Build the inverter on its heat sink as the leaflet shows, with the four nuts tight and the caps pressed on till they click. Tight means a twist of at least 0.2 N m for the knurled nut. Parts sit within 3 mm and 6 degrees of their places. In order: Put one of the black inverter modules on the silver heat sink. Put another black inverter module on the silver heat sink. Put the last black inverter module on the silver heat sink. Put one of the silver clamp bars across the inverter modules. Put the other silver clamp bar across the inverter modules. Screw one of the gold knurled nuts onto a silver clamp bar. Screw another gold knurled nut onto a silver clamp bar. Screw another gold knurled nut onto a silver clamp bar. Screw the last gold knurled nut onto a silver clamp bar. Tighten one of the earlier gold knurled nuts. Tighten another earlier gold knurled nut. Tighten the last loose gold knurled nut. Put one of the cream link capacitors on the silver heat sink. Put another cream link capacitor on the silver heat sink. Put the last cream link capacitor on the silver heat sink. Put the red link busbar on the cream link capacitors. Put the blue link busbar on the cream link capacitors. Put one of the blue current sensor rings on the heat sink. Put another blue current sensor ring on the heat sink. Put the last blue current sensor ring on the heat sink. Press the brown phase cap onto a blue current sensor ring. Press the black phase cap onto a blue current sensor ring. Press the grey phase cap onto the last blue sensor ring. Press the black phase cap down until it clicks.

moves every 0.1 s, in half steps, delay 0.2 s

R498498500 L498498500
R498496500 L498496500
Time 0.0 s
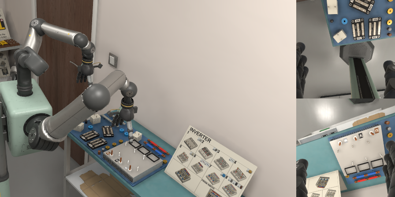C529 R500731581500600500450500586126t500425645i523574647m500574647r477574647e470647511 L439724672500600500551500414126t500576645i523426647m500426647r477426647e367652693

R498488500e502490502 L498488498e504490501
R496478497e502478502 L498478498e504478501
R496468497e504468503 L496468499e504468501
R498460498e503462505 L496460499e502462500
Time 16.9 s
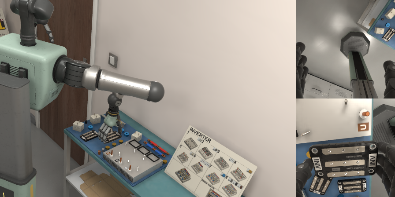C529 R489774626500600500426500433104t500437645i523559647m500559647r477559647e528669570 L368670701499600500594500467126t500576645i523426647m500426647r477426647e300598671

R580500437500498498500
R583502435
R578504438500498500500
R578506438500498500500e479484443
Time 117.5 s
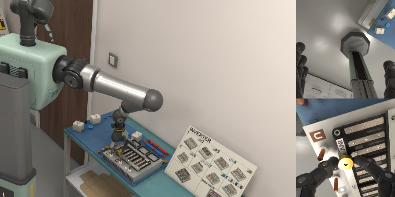C529 R498785611508599506583490554027t500478646i523591638m500522647r477591638e525669555 L368670701499600500594500467126t500576645i523426647m500426647r477426647e300598671

Rt500499499i500507494m500499499r500507495
Ri500509493r500509494
Rr500507494
R498494498i500505497r500505496
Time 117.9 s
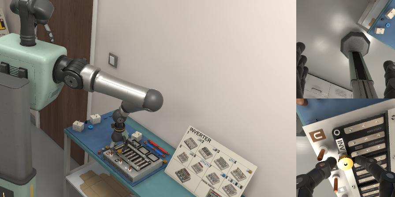C529 R498785611508599506583490554030t500475645i523595635m500523647r477595635e525669555 L368670701499600500594500467126t500576645i523426647m500426647r477426647e300598671

R498488500i500503498r500503497
R496478501500496498500i500502498
R494468501500490500500t500498500m500502500
R491466506500474500500
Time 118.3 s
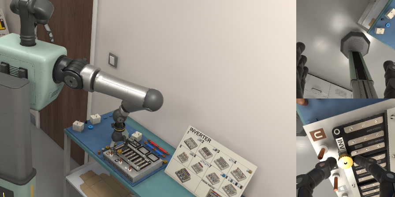C529 R498783611508599506583490555030t500475645i523602630m500523646r477602630e525667554 L368670701499600500594500467126t500576645i523426647m500426647r477426647e300598671

R487470514500454500500
R482482521500434500500i500502498
R480494527500420500500
R478502528500412502500i500502498
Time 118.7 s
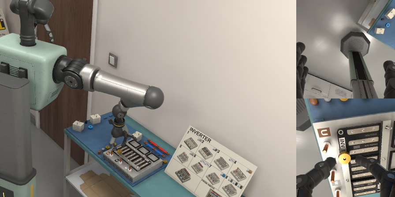C529 R496776613507599508566489575033t500474645i523598633m500524646r477602629e525665554 L368670701499600500594500467126t500576645i523426647m500426647r477426647e300598671

R478502528500408502500
R476502530500408500500i500502498e504526519
R476504530500408500500
R475506532500408500500
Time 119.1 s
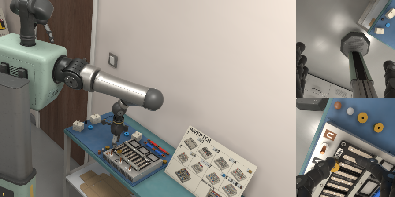C529 R492777620500599510505490599033t500473645i523596634m500525646r477602629e526670557 L368670701499600500594500467126t500576645i523426647m500426647r477426647e300598671

R476508528500410500500
R476510530500406500500i500505496
R478512530500408500500
R478512530500408500500
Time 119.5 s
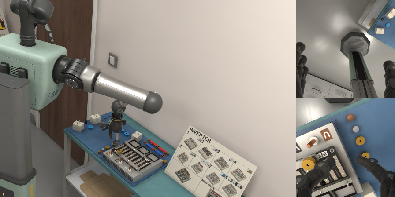C529 R486779627494599508440490579033t500473645i523595635m500525646r477602629e525678564 L368670701499600500594500467126t500576645i523426647m500426647r477426647e300598671

R476512528500412502500i500504496
R478518526500422500500i500503497
R483526521500436500500i500503497
R487534514500456500500
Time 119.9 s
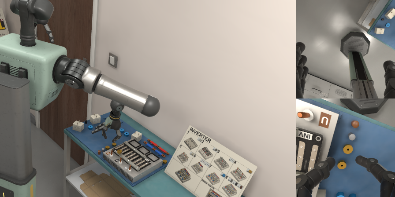C529 R482782633489599502403489524033t500473645i523600632m500525646r477602629e524688573 L368670701499600500594500467126t500576645i523426647m500426647r477426647e300598671

R493540505500478500500
R496534499500492500500
R498522498
R498510498502500498500
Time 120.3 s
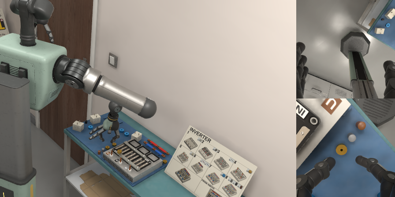C529 R480790636489599499401489495033t500473645i523599632m500525646r477602629e522694577 L368670701499600500594500467126t500576645i523426647m500426647r477426647e300598671

hold
hold
R501506496
R503516495
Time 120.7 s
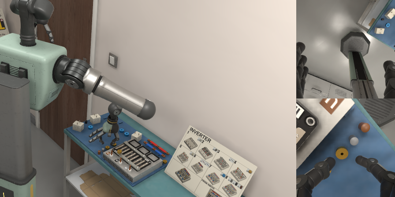C529 R480792636490599499401490495033t500473645i523599632m500525646r477602629e521694577 L368670701500600500594500467126t500576645i523426647m500426647r477426647e300598671

R503524495
R500526498
R500522498
R498512498
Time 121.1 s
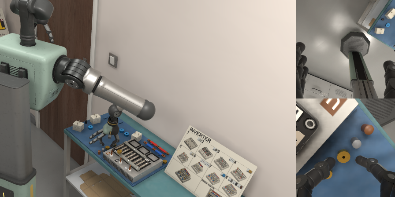C529 R480796635490599499401490495033t500473645i523599632m500525646r477602629e521696577 L368670701499600500594500467126t500576645i523426647m500426647r477426647e300598671

R498504498
hold
Rt500501500m500499500
Rt500505500m500495500
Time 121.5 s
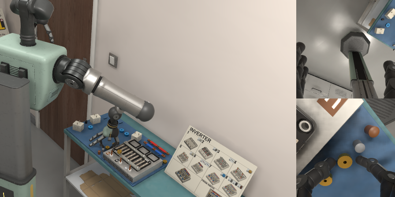C529 R481799635490599500401490495033t500474645i523599632m500525646r477602629e520697577 L368670701499600500594500467126t500576645i523426647m500426647r477426647e300598671

Rt500508500m500492500
Rt500502500i500503497m500499500
Rt500507498i500502498m500489497r500498502
Rt500516494i500499500m500476490r500497503
Rt500525489i500497503m500465481r500494505
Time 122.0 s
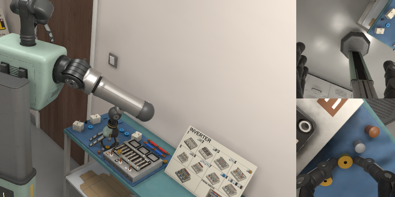C529 R481799635490599500401490495024t500478645i523599632m500520646r477602629e520697577 L368670701499600500594500467126t500576645i523426647m500426647r477426647e300598671

Rt500525488i500495504m500466481r500494505
Rt500525488i500495503r500494505
Ri500495503m500466481r500494505
Rt500524489i500496503r500493505
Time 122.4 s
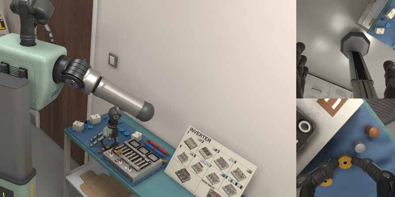C529 R481799635490599500401490495017t500481644i523594636m500516645r477596634e520697577 L368670701499600500594500467126t500576645i523426647m500426647r477426647e300598671

R498494500i500493504r500493504
R498488500i500494504r500494504
R498476498i500497502r500494504
R500464498i500497501r500494503
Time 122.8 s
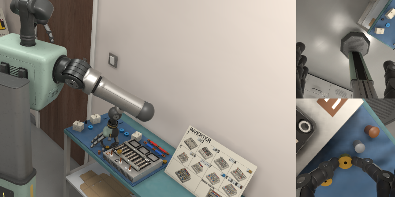C529 R480798635490599500401490495017t500481644i523587641m500516645r477588640e521696577 L368670701499600500594500467126t500576645i523426647m500426647r477426647e300598671

R500462500i500499500r500497501
R498466500
R496480499i500497501r500497501
Ri500496502r500495502
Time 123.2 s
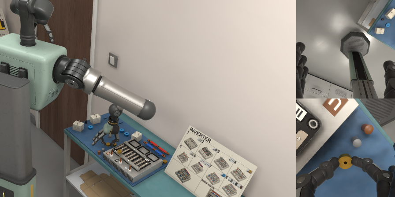C529 R481791635490599500401490495017t500481644i523584643m500516645r477583643e522693576 L368670701499600500594500467126t500576645i523426647m500426647r477426647e300598671

hold
Ri500496502
R498496498
R498488498
R500476498500498500500
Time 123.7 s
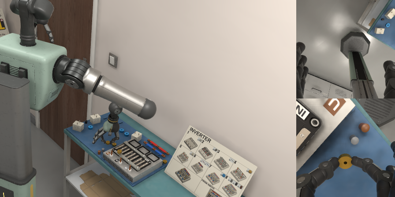C529 R480790635490599499401490495017t500481644i523579645m500516645r477578645e522693576 L368670701499600500594500467126t500576645i523426647m500426647r477426647e300598671

R505460497500492500500
R511450494500482500500
R526454485500462500500
R537464479500442502500
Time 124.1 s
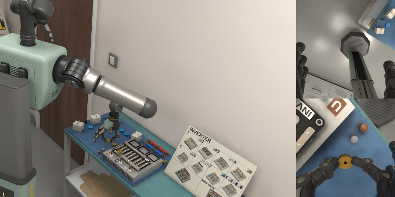C529 R481784635490599499401490491017t500481644i523578645m500516645r477578645e524689575 L368670701499600500594500467126t500576645i523426647m500426647r477426647e300598671

R548478473500428502500
R557486469500416500500
R559488469500412500500
R559488469500410500500
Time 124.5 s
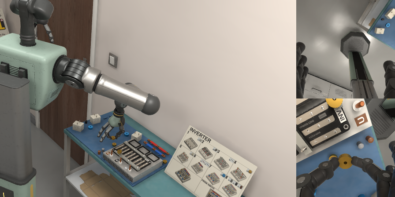C529 R491777630491599494416489447017t500481644i523578645m500516645r477578645e526682571 L368670701499600500594500467126t500576645i523426647m500426647r477426647e300598671

R560492467500410500500
R558494467500410500500
R558496467500410500500
R560498465500410500500
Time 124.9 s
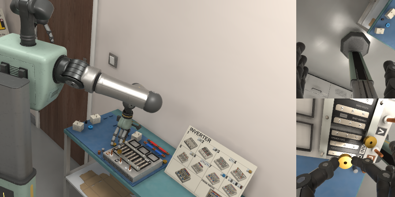C529 R505776623496599490468489406017t500481644i523578645m500516645r477578645e526676565 L368670701499600500594500467126t500576645i523426647m500426647r477426647e300598671

R558500467500412500500
R558502467500412500500
R558502467500410500500
R553504468500414500500
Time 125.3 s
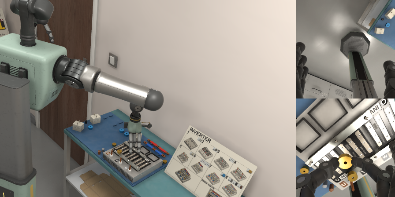C529 R518776616503599490535489407017t500481644i523578645m500516645r477578645e526669559 L368670701499600500594500467126t500576645i523426647m500426647r477426647e300598671

R546506473500426500500
R535508477500442500500
R521506486502464500500
R510506492502482500500
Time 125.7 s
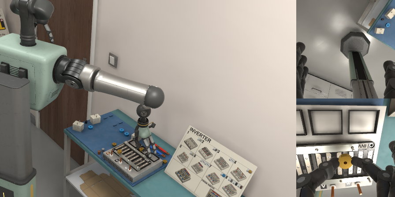C529 R530778610509599493581489443017t500481644i523578645m500516645r477578645e525663554 L368670701499600500594500467126t500576645i523426647m500426647r477426647e300598671

R503502496500492500500
hold
hold
R496498499
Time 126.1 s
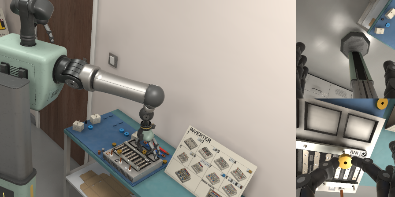C529 R533779609509599495589490455017t500481644i523578645m500516645r477578645e525662553 L368670701499600500594500467126t500576645i523426647m500426647r477426647e300598671

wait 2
R498500500
R498504502
R498506502
R498508500
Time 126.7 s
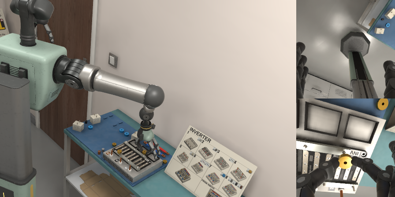C529 R533780609509599495589490455017t500481644i523578645m500516645r477578645e525663554 L368670701499600500594500467126t500576645i523426647m500426647r477426647e300598671

R498508498
hold
R496500499
hold
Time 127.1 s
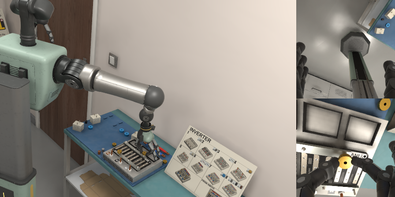C529 R533781609509599495588490455017t500481644i523578645m500516645r477578645e525664554 L368670701499600500594500467126t500576645i523426647m500426647r477426647e300598671

hold
R498504498
R498508498
R496506499
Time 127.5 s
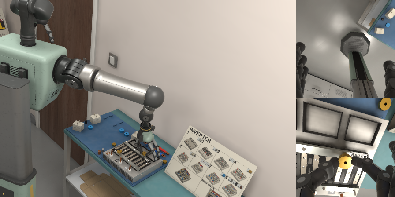C529 R533782609509599495588490455017t500481644i523578645m500516645r477578645e525665554 L368670701499600500594500467126t500576645i523426647m500426647r477426647e300598671

R496502499500508500500
R498500500500546498500
R498498500500588498500
R498498500500608498500
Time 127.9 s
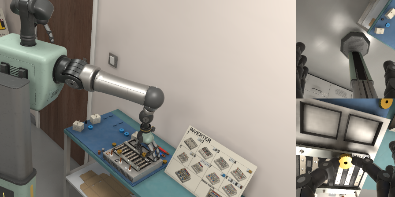C529 R533783609508599493580489442017t500482644i523578645m500516645r477578645e526666555 L368670701499600500594500467126t500576645i523426647m500426647r477426647e300598671

R498500500500612498500
R498498500500612498500
R498498498500612500500
R498500498500612500500
